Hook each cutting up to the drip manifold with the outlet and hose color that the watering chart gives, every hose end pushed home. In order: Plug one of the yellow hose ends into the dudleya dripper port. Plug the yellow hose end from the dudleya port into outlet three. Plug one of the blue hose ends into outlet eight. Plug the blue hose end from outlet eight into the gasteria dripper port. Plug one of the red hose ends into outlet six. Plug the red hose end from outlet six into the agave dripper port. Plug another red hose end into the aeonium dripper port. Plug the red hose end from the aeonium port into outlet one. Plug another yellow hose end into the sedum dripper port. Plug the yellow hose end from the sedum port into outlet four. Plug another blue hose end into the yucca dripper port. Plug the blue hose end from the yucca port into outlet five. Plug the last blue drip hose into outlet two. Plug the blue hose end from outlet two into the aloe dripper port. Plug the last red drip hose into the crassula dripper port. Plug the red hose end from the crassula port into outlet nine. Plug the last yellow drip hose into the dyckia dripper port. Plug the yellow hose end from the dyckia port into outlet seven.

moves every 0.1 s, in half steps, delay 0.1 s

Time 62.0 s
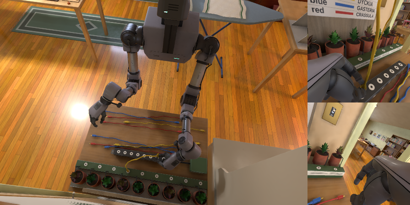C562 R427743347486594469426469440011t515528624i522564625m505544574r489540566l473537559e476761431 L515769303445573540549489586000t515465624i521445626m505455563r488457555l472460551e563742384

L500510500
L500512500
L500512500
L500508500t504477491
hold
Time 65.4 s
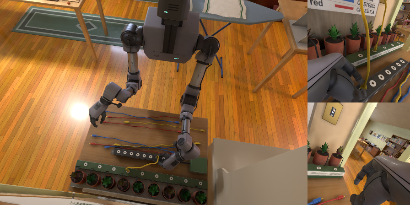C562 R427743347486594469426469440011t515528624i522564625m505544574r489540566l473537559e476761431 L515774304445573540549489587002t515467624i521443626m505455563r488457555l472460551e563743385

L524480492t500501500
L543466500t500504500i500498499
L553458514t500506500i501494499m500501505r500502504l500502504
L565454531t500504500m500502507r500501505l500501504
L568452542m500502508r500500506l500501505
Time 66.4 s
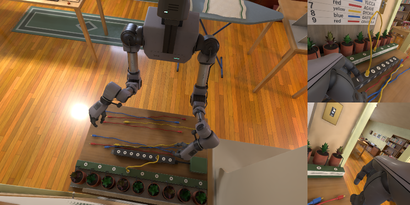C562 R427743347486594469426469440011t515528624i522564625m505544574r489540566l473537559e475761431 L539758315445574540549489587011t515472624i522435625m505457573r489460565l473462559e583751392

hold
hold
hold
B498499500
B491497500
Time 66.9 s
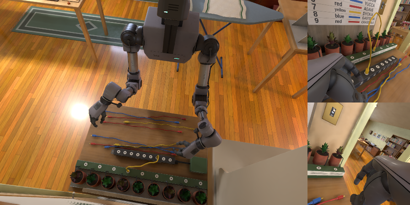C562 R427743347486594469426469440011t515528624i522564625m505544574r489540566l473537559e475761431 L540757316445573540549489587011t515472624i522435625m505457574r489459566l473462559e584751392

B481494500
B471490500
B463486500
B454483500
B447481500
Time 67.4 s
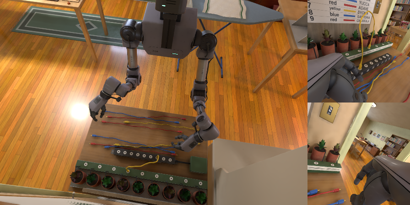C562 R425743361486594469426469440011t515528624i522564625m505544574r489540566l473537559e472761448 L538757329445573540549489586011t515472624i522435625m505457574r489459566l473462559e580751409

B442480500
B439478500
B436477500
B434476500
B435477500
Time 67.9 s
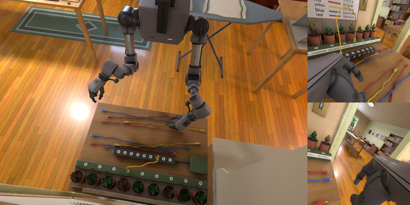C562 R418743395486594469426469440011t515528624i522564625m505544574r489540566l473537559e466761482 L532757363445573540549489586011t515472624i522435625m505457574r489459566l473462559e574751443

B438478501
B442480501
B446481500
B452483500
B461486500
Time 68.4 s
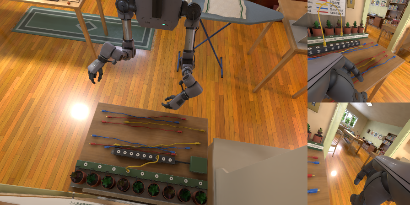C562 R413743428486594469426469440011t515528624i522564625m505544574r489540566l473537559e461761514 L526757397445573540549489587011t515472624i522435625m505457574r489459566l473462559e569751475

B469489500
B479492500
B489496500
hold
hold
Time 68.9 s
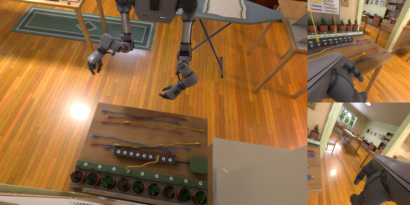C562 R410743441486594469427469440011t515528624i522564625m505544574r489540566l473537559e459761524 L523757410445573540549489587011t515472624i522435625m505457574r489459566l473462559e567751485

hold
hold
hold
hold
hold
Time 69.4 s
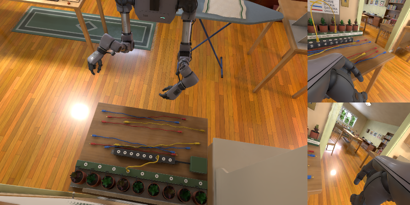C562 R410743440486594469426469440011t515528624i522564625m505544574r489540566l473537559e459761524 L524757409445573540549489587011t515472624i522435625m505457574r489459566l473462559e567751485

R499504479505496507500 L508498484493498487500
R499510454512490515500 L517498466484496474500
R501512424518486523500 L525496443474492459500
R506516406521482529500 L532496429467490447500
R515520393525480535500 L541494422463488436500
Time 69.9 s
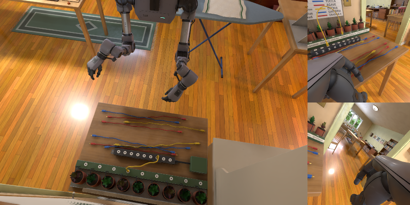C562 R410745429476594477436467431011t515528624i522564625m505544574r489540566l473537559e461758517 L529757400461588527543491590011t515472624i522435625m505457574r489459566l473462559e562749482

R520524387527478539500 L542496418461488432500
R527534383529476540500 L542502418458488429500
R527544388529474540500 L539512421458488429500
R529564405529474540500 L534530430458488429500
R531582424527476539500 L529550440458488429500
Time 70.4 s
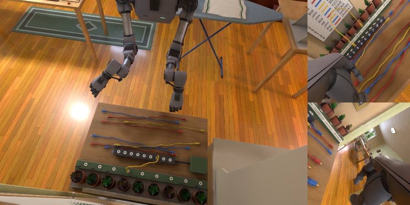C562 R416755398445583494467472410011t515528624i522564625m505544574r489540566l473537559e467747497 L543760375525596489529503596011t515472624i522435625m505457574r489459566l473462559e542741478

R530590446525478535500 L520568456460488434500
R528588463521480529500 L511574470463492440500
R525568474514486521500 L501562480473496457500
R521548482509490514500 L499546488481498472500
R513526489505494507500 L500526491489500486500
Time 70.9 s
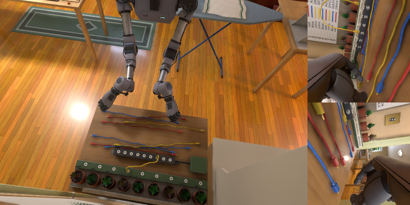C562 R422774388426568498486482403011t515528624i522564625m505544574r489540566l473537559e467743493 L548774367566569470526517595011t515472624i522435625m505457574r489459566l473462559e540744482

hold
hold
hold
hold
hold
hold
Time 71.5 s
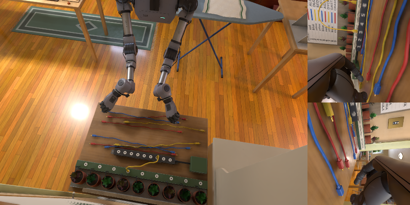C562 R422775388426567498487483402011t515528624i522564625m505544574r489540566l473537559e467743492 L548775366567568469527517595011t515472624i522435625m505457574r489459566l473462559e540744482

R501500498
hold
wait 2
R500512500 L502514501500496500500
R498526499 L502526501500494500500
R498532499 L502530501
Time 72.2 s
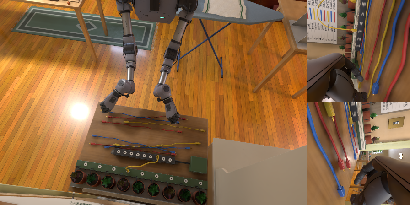C562 R423778388426567498487483402011t515528624i522564625m505544574r489540566l473537559e466742492 L548778366568567471524517595011t515472624i522435625m505457574r489459566l473462559e541744481

R500530500498500499500 L500528500500498500500
R500526500 L501524498
R500520500 L501520498
R498510499 L502512501
hold
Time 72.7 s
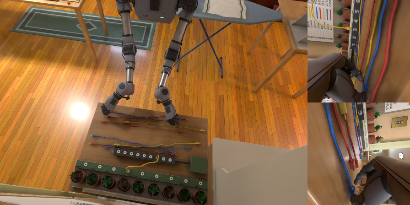C562 R422784387426567498487482402011t515528624i522564625m505544574r489540566l473537559e465742492 L548784366568567471523517596011t515472624i522435625m505457574r489459566l473462559e542743480

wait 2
Rt500501500 L501500498t500499500
R500502500t500505500i500496500 Lt500496500i500503500
hold
Rt500504500 L500502500t500496500
Rt500504500i499496500 Lt500497500i500503500
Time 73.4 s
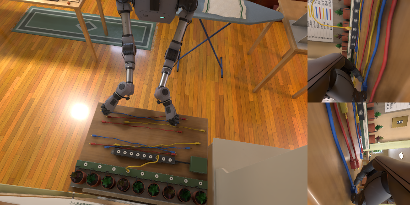C562 R422784388426567498487482402006t515532624i522562625m505544574r489540566l473537559e465742492 L548784366568567471523517596007t515469624i522437625m505457574r489459566l473462559e542743480

Rt500504500 L500498500t500497500
R500496500t500504500i500496500 L500494500t500497500i500503500
R500494500t501503499i500497499 L500494500t500496500i500503500
R500496500t501511496i499489495m500500498r500500498l500500498 Li500503500
Rt502519492i498481491m500500497r500500497 Lt500498499
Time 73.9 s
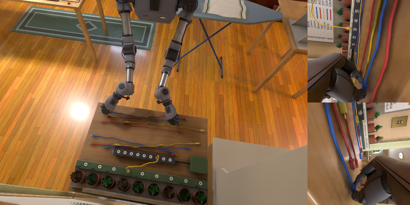C562 R422783388426567498487482402001t515535624i521558625m505544574r489540566l473537559e465742492 L548783366568567471524517596001t515465624i522440625m505457574r489459566l473462559e542743480

Rt503521491i498480490m500500497l500500497 Lt501490496i499510496m500500498r500500498l500500498
Ri498481491m500500497r500500497 Lt502482493i498518492m500500497r500500497
Rm500500497r500500497l500500498 Lt503479492i499520491m500500497l500500497
Rt506519493m500500497l500500498 Lm500500497r500500497
Rt507519493m500500497r500500497l500500498 Lm500500497r500500497l500500498
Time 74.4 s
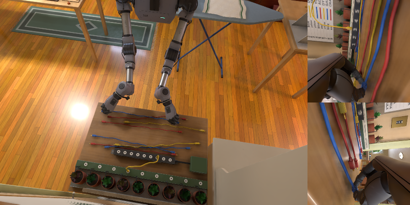C562 R422783388426567498487482402000t512538623i521557624m505544569r489540561l473537556e465742492 L548783366568567471524517596000t513462623i521443625m505457571r489459563l473462557e542743480

Lm500500497l500500498
Rm500500497r500501497l500501498 Lt505483494i499516493r500500498
Lt502493498i499507498m500500501r500499500l500499500
Lt500501500i500499500r500500501l500500501
Rm500501498r500501499l500501498
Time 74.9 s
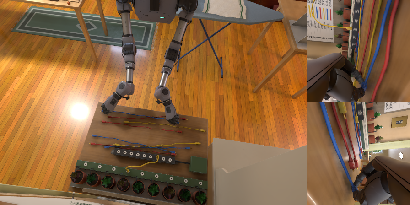C562 R422783387426567498487482402000t513538623i521557624m505544565r488541557l473538553e465742492 L548783366568568471523517596000t512463623i521443625m505457568r488459560l473462555e542743480

Lt500501500
Li500500499
Lt500502500i500498500
Lt500504500i500496500
hold
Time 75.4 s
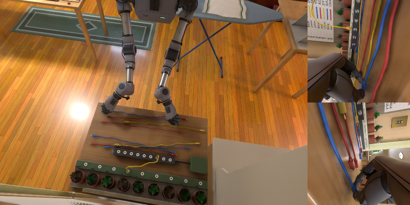C562 R422783387426567498487482402000t513538623i521557624m505545563r488542556l472539551e465742492 L548783366568568471523517596002t512465624i522440625m505456569r489459561l473462555e542743480

Rt507520492i498480491r500501499l500501500 Lt501504500m500500502r500500502l500500502
Lt502503500m500500503r500500503l500500503
Li500499501m500500503r500500504
L500498500t501502501m500500503l500500502
L500486500t501501501
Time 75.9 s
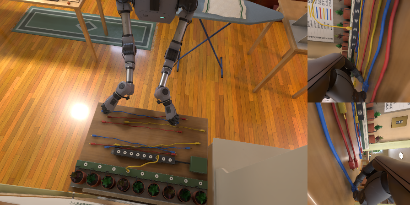C562 R422783387426567498487482402000t513537623i521557625m505545563r488543556l472540551e465742492 L549783366568567471524517596009t514470624i522436625m505457573r489459565l473462558e542743480

L500472500
L500464500i500499500
Rt508520492 L500468500
L500478500
hold
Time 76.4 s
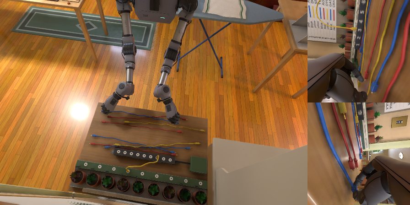C562 R422783387426567498487482402000t514537623i521557625m505545563r488543556l472540551e465742492 L549776366568568471524517596010t515471625i522435626m505457574r489459566l473462559e541743481

hold
hold
L497512501500502500500
L496526500
L497532501500502500500
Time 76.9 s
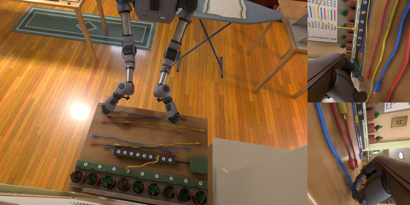C562 R422783387426567498487482402000t515537624i521557625m505545563r488543556l472540551e465742492 L548777366568568471524517595010t515471625i522435626m505457574r489459566l473462559e541743481

L498528499
L500522500
L500518500
L500512500
hold
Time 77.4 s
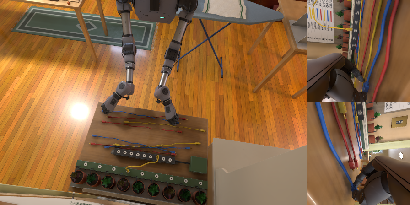C562 R422783387426567498487482402000t515537624i521557625m505545563r488543556l472540551e465742492 L548784366567568470525517595010t515471625i522435626m505457574r489459566l473462559e542743480

hold
hold
Lt500495500i499504500
L503500499t500494500i499505500
Lt500494500i499506500
Lt500494500i499506500
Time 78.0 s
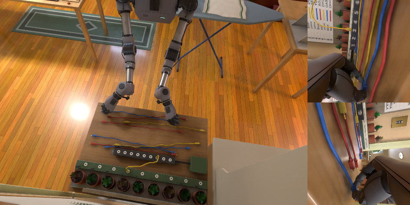C562 R422783387426567498487482402000t515537624i521557625m505545563r488543556l472540551e465742492 L548784366567568470525517595003t515466625i522440626m505457574r489459566l473462559e542743480

Lt500495500i499506500
Lt501496498i500505498
L499498502t502487495i499513494m500500498r500500498l500500499
L499494502t503479491i498520490m500500497r500500497l500500497
Lt503477491i498521490m500500497
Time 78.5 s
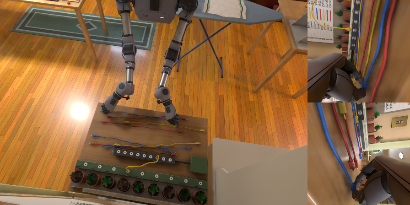C562 R422783388426567498487482402000t515537624i521557625m505545563r488543556l472540551e465742492 L548783366567568470525517595000t513463624i521443625m505457572r489459564l473462558e542744481

L501498498t505478491m500500497r500500497l500500498
Lm500500497r500500497l500500498
Lm500500497l500500498
Lm500500497r500499497l500500498
hold
Lt508479492i498521490m500500497r500499497l500499498
R496492500 L501488503
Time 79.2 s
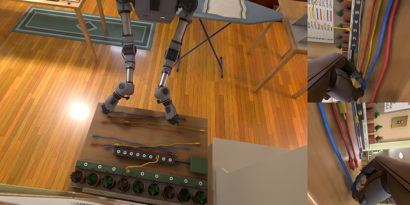C562 R422783387426567498487482402000t515537624i521557625m505545563r488543556l472540551e465742492 L548783366567568470525517595000t511462623i521443625m505456567r488458558l473462554e542743480

R487478502 L501468503499498502500m500500497r500499498l500499498
R486464506500500496500 L502458505497494510500
R490458511503500486500 L508460511494486520500
R499462515503500477500 L512470515491480527500t508479492m500499499l500499499
R504472518503500472500 L513476518492478529500
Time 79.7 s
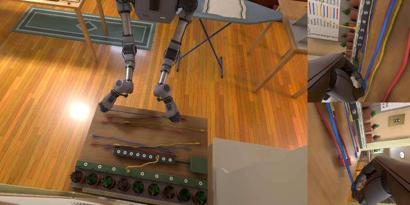C562 R420776389431573498486484402000t516537624i521557625m505545563r488543556l472540551e466744494 L549775368562573472516523596000t513462624i521443625m505456563r488457556l472461552e540745483

R512476520505500469500 L515478519492478529500
R519476519505500464500 L515478519491478531500
R533474519504498457500 L517476520491474536500
R546472524505498451500 L518472525489468544500
R555468524507498447500 L520470531486464549500
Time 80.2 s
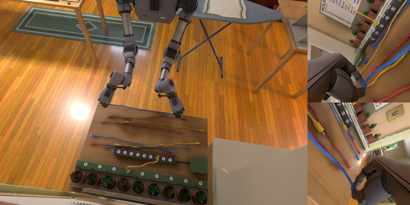C562 R427770395459591500483493402000t516537624i521557625m505545563r488543556l472540551e467744494 L552769373542587476487532594000t514463624i521444625m505455563r488457556l472460551e541747487

R561466525507498443500 L525468535485460555500
R566464525506498440500 L526466536483458559500
R567466523508498441500t504520492 L525468538484460557500
R569468522508498441500 L525468538484458557500
R571470523509500439500 L525470538483458559500
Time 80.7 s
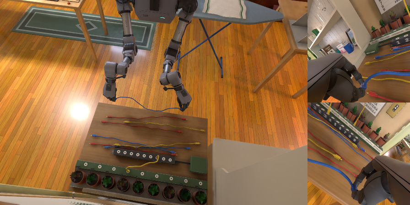C562 R446761401509599505486507401000t515537624i521557625m505545563r488543556l472540551e465743493 L557761383503595470439525575000t514463624i521444625m505455563r488457556l472460551e544752492

R571472523508500441500 L524470537484458557500
R571476523507498443500 L524472540486460558500
R566480521506498449500 L522472536485462555500
R558484514506500458500 L519478532488466545500
R548488511506500467500 L514484525491474536500
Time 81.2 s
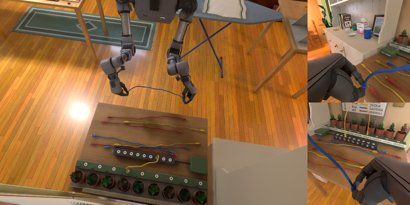C562 R466754408554583511494517402000t515537624i521557625m505545563r488543556l472540551e463746496 L562753392470581450411494545000t514463624i521444625m505455563r488457556l472460551e549756497

R538490509505500473500 L510488519492480528500
R527494505502500483500 L508492511495488518500
L503496504498494508500
Lt507478491
R498500499501500498500
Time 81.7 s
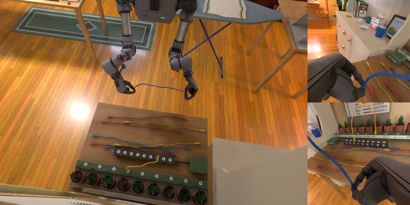C562 R474752409567573513497520402000t515537624i521557625m505545563r488543556l472540551e464747497 L563750395463572442408479533000t514463624i521444625m505455563r488457556l472460551e551757499

hold
hold
hold
hold
hold
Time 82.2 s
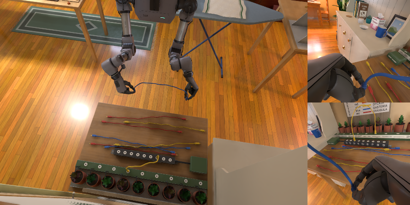C562 R474752409568572514497521402000t515537624i521557625m505545563r488543556l472540551e463747497 L563750395463573442408479533000t514463624i521444625m505455563r488457556l472460551e551757499

hold
B504498501
B510493502
B517486503
B524480504
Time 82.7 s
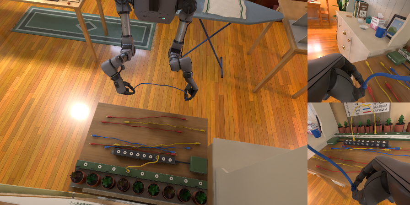C562 R472752406568572514498521402000t515537624i521557625m505545563r488543556l472540551e460747494 L561750393463573442408480533000t514463624i521444625m505455563r488457556l472460551e548757496

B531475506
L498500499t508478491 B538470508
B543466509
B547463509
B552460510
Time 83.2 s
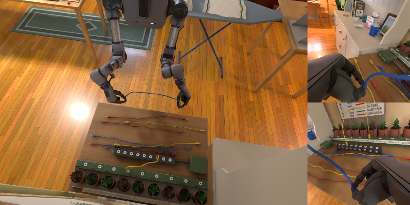C562 R456752387567572516500521402000t515537624i521557625m505545563r488543556l472540551e443747475 L546750376465573441407479530000t515463624i521443625m505455563r488457556l472460551e531757480

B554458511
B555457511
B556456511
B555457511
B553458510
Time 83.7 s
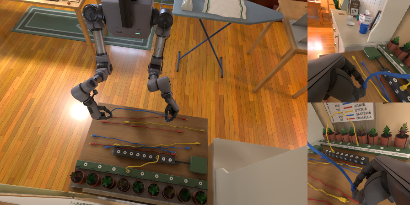C562 R436752359566572519505521402000t515537624i521557625m505545563r488543556l472540551e418747446 L526750352467572439406479527000t515463624i521443625m505455563r488457556l472460551e506757455

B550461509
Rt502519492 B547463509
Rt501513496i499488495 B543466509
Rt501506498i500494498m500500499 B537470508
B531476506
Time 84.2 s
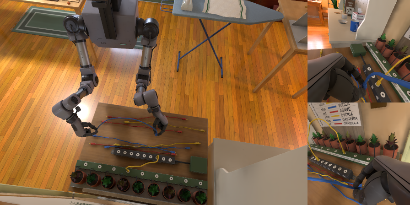C562 R419751335566573521508521402000t514540623i521554624m505545563r488543556l472540551e399747422 L509750331469572438405479523000t515463624i521443625m505455563r488457556l472460551e487757434

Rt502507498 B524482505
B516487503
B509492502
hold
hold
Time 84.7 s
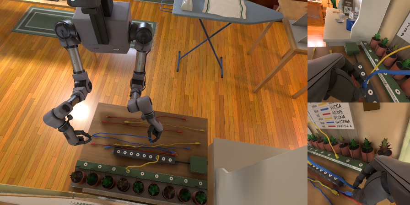C562 R414751328565573521509521403000t514540623i521555624m505545562r488543556l472540551e393747414 L504750325470573438405479522000t515463624i521443625m505455563r488457556l472460551e481757426

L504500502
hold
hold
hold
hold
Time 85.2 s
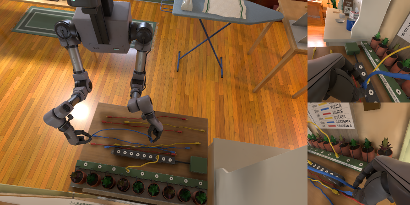C562 R415752328566572521509521403000t514540623i521555624m505545562r488543556l472540551e394747414 L505750325470573438405479522000t515463624i521443625m505455563r488457556l472460551e481757427

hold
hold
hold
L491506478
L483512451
